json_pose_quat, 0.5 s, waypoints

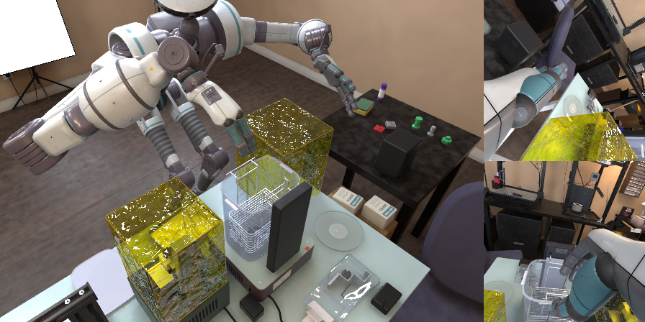R 723 -237 383, 27 27 -92, 94 -28 19, 43, tips 21 25 154, 29 90 155, 6 87 155. L 629 221 289, 33 -91 -25, -77 -41 49, 35, tips 72 -128 91, 38 -177 120, 6 -189 125. Camera 1220 -683 934, -55 49 -68, 66 75 1
{"right": {"position": [0.723, -0.237, 0.383], "rotation": [0.027, -0.777, -0.598, -0.194], "gripper": 0.043, "thumb": [0.021, 0.025, 0.154], "index": [0.029, 0.090, 0.155], "middle": [0.006, 0.087, 0.155]}, "left": {"position": [0.629, 0.221, 0.289], "rotation": [0.470, 0.745, -0.270, 0.390], "gripper": 0.035, "thumb": [0.072, -0.128, 0.091], "index": [0.038, -0.177, 0.120], "middle": [0.006, -0.189, 0.125]}}

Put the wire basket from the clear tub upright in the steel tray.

{"right": {"position": [0.797, -0.241, 0.373], "rotation": [-0.118, -0.701, -0.689, -0.141], "gripper": 0.018, "thumb": [0.021, 0.040, 0.154], "index": [0.030, 0.076, 0.155], "middle": [0.006, 0.076, 0.155]}, "left": {"position": [0.629, 0.221, 0.288], "index": [0.038, -0.177, 0.119]}}
